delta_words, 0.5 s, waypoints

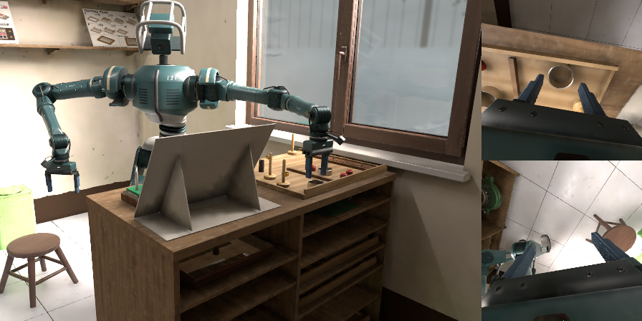R -747 561 1651, 0 100 0, -100 0 10, 110. L 278 398 1405, 0 100 0, -79 0 -61, 68. Base. Camera 1244, 0 25 97, 100 -2 0

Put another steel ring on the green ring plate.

R right 0 L down 6 away 1 tipaway 0 close 1 B500500500
